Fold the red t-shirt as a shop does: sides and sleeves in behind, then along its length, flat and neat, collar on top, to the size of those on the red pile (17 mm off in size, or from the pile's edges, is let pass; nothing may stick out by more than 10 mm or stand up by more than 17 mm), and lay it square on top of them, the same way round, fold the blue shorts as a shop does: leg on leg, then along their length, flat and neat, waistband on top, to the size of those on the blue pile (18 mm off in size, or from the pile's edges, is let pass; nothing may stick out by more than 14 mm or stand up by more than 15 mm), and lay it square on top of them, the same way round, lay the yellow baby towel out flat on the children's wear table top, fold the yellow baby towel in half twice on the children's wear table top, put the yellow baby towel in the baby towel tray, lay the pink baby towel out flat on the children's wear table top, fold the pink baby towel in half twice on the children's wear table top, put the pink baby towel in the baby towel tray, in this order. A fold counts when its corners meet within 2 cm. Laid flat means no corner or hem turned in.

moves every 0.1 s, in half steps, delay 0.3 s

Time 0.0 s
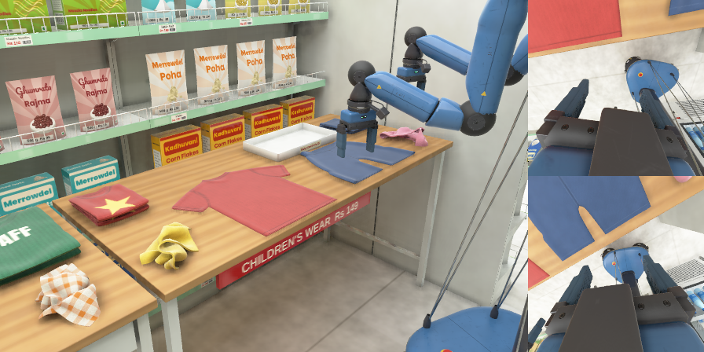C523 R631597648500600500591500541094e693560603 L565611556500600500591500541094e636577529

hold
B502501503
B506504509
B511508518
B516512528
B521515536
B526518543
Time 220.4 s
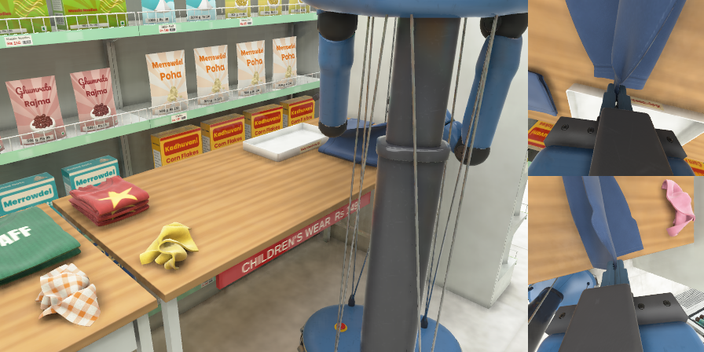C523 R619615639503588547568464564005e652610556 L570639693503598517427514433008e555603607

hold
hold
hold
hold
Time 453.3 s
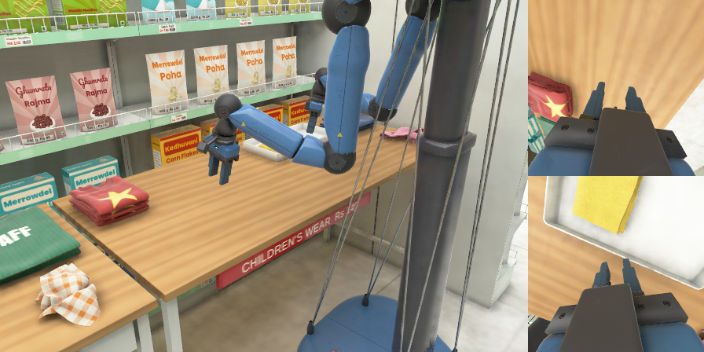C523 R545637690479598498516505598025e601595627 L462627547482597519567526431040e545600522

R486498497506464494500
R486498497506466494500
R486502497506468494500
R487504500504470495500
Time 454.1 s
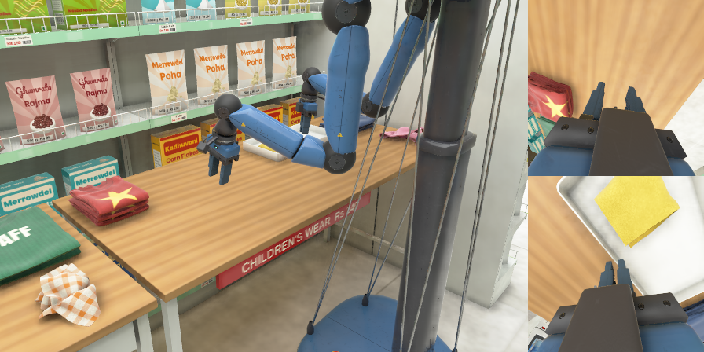C523 R538638690490600499462497592010e595592630 L462627547482597519567526431040e545600522

R492514497504476495500
R492516499505478497500
R492516497505480497500
R495514496503482497500
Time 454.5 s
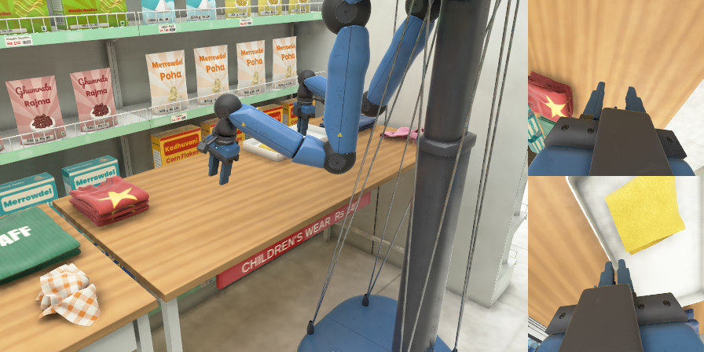C523 R536641689494600501446496584013e593592630 L462627547482597519567526431040e545600522

R494512498503484497500
R496510499503488497500
R498506499501492498500
hold
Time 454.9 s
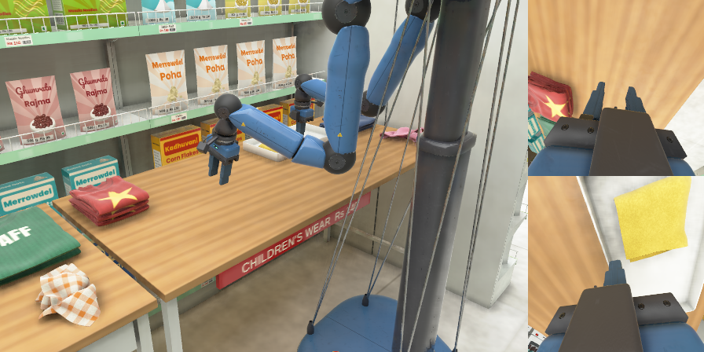C523 R535644689496600503434495575000e592592629 L462627547482597519567526431040e545600522

hold
hold
R500506500
R500512500
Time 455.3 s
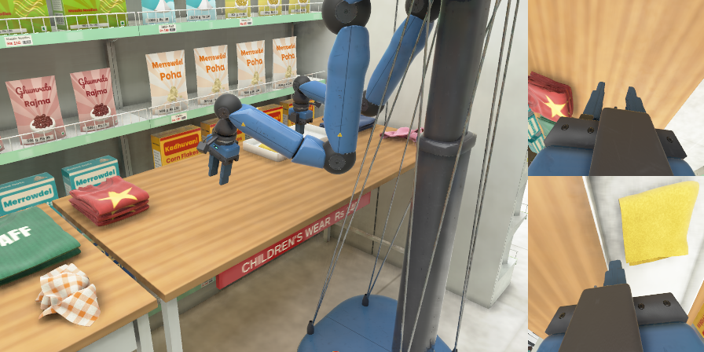C523 R534645689497600503430496571000e592591629 L462627547482597519567526431040e545600522

R500516500
R499520502
R499522502498500499500
R500520500
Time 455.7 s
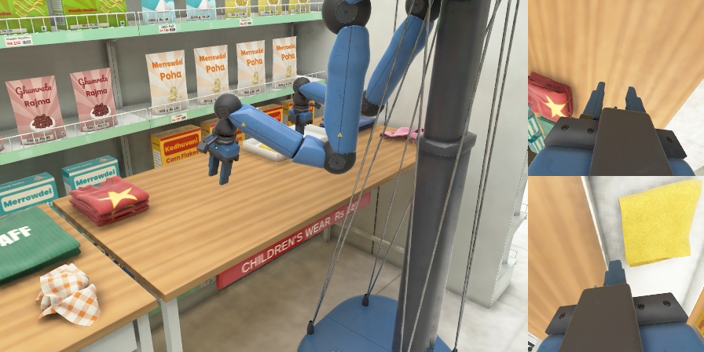C523 R534648689497600503430496571000e592591629 L462627547482597519567526431040e545600522

R500516500
R497512501
R497506503
R496502505
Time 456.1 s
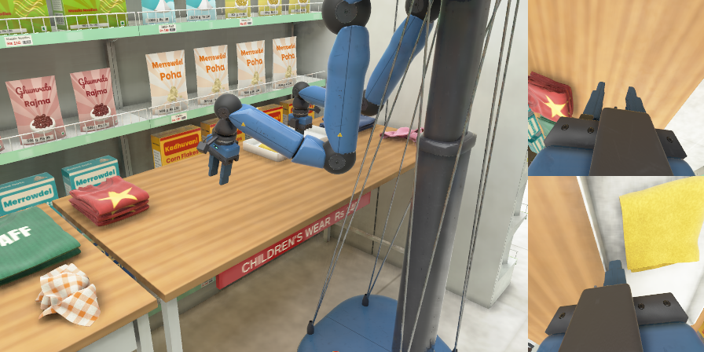C523 R534652689497600502430497571000e591591630 L462627547482597519567526431040e545600522

R496500505
R494498506
R493498508
R494500506
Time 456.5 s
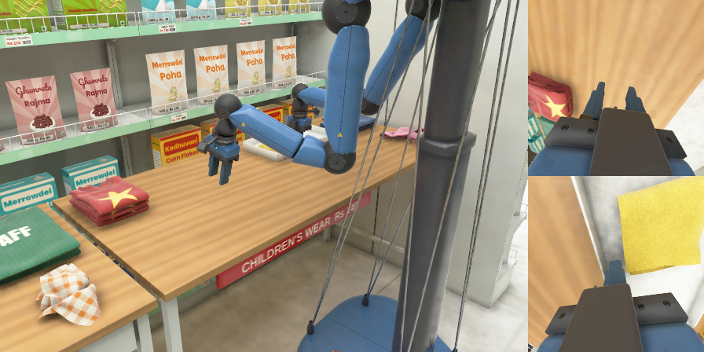C523 R533653690497600503430496571000e590590631 L462627547482597519567526431040e545600522

R494500506
R492498506
R494498506
R497500503
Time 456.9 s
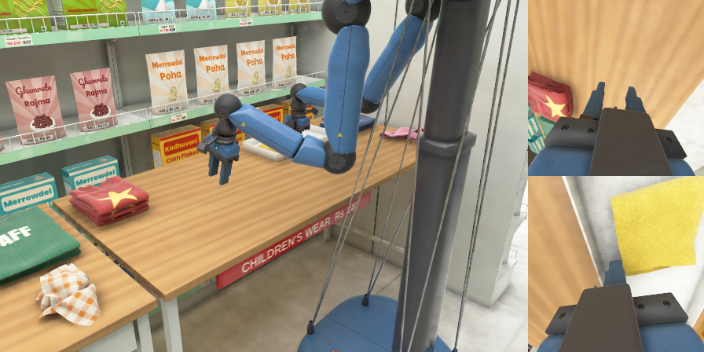C523 R531653692497600503430496571000e589589633 L462627547482597519567526431040e545600522

R503496499
R507492492
R510490491
R507488492
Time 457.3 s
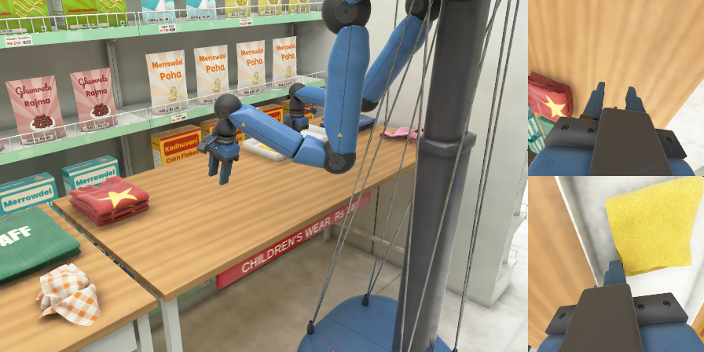C523 R531653692497600503430496571000e588589633 L462627547482597519567526431040e545600522

R506484496
R504482495
R503482497
R503480499502500501500
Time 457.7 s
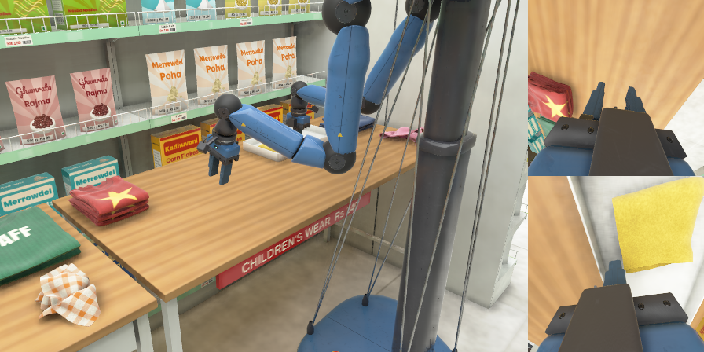C523 R533650691497600503430496571000e590590631 L462627547482597519567526431040e545600522

R503480499
R501484498
R500490500
R500496500
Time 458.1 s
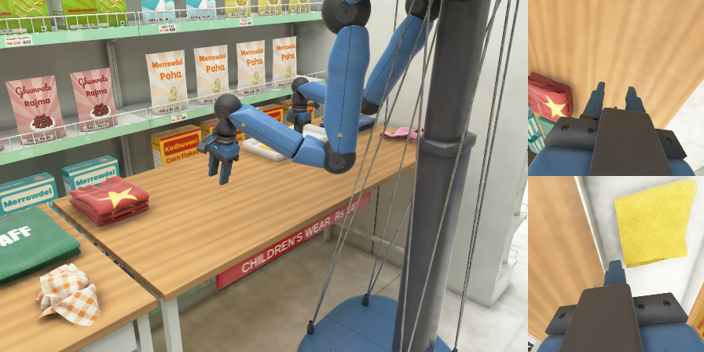C523 R533646690497600504430495571000e591591630 L462627547482597519567526431040e545600522

hold
hold
R500506500
R500512500
R499518502
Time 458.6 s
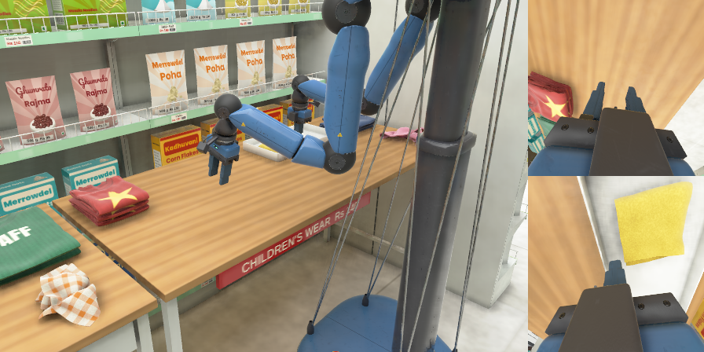C523 R533645690497600503430495571000e591591630 L462627547482597519567526431040e545600522

R499522502498500499500
R501522503
R501522503
R500518500
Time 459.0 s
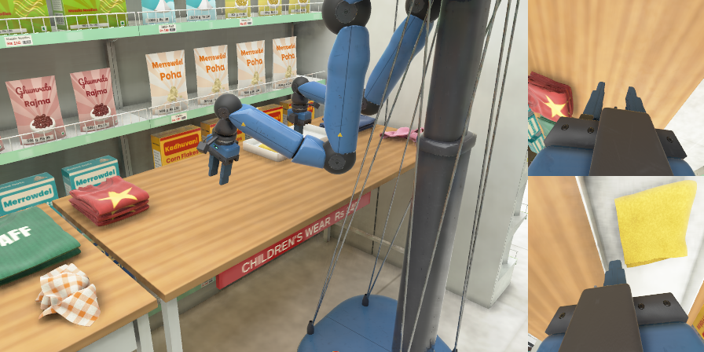C523 R533648690497600503430496571000e590590631 L462627547482597519567526431040e545600522

R500514500
R499508502
R496502505
R496500507
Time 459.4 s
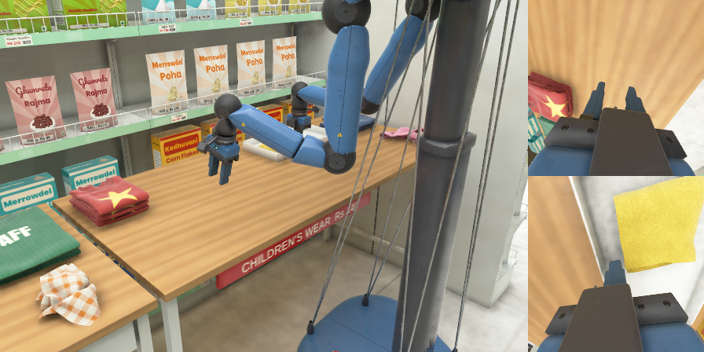C523 R533652691497600503430496571000e590590631 L462627547482597519567526431040e545600522

R496500507
R493498508
R492498510
R493500508
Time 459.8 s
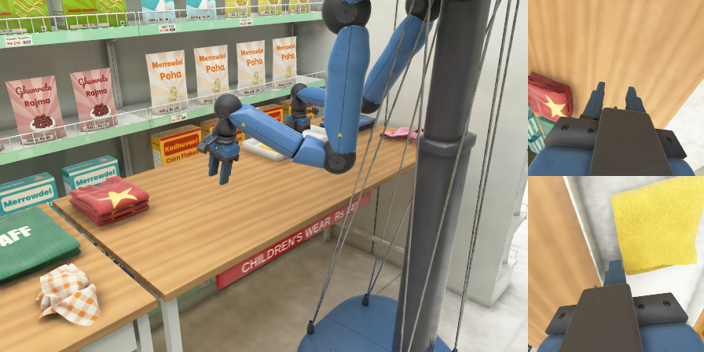C523 R532653692497600503430496571000e589589633 L462627547482597519567526431040e545600522

R493500508
R493498508
R493498508
R496500507
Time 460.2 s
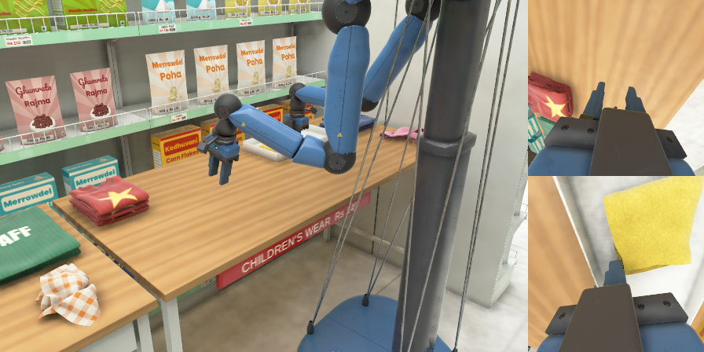C523 R530653694497600503430496571000e587588635 L462627547482597519567526431040e545600522

R497500503
R503496497
R508494490
R511492487
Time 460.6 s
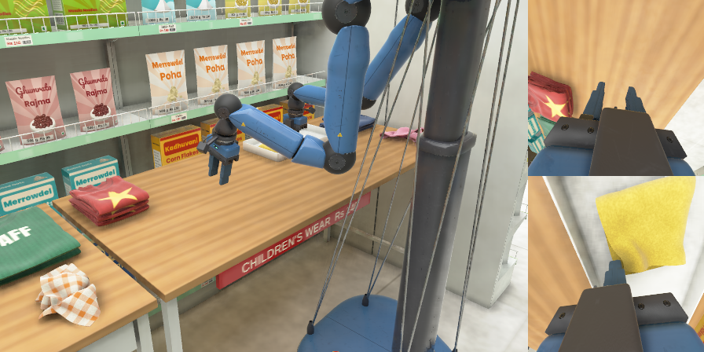C523 R529653695497600503430496572000e586586636 L462627547482597519567526431040e545600522

R511488485
R510484489
R508482490
R507478492
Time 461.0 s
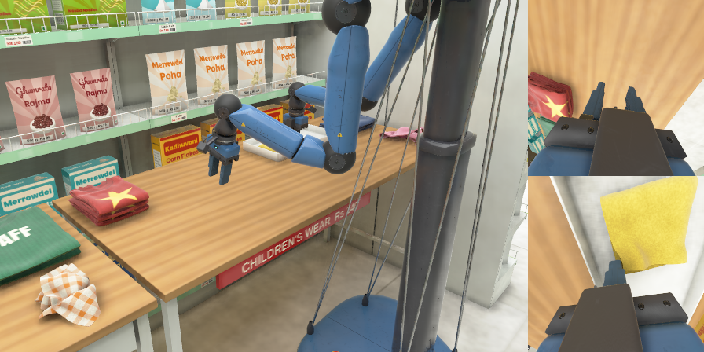C523 R531652693497600503430496571000e588589633 L462627547482597519567526431040e545600522

R504476495502500501500
R503478497
R501482498
R500488500
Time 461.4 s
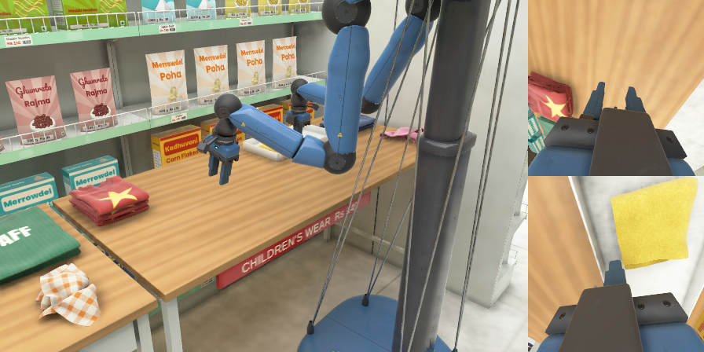C523 R533647691497600504430495571000e590590631 L462627547482597519567526431040e545600522

hold
hold
hold
R500498500500508500500
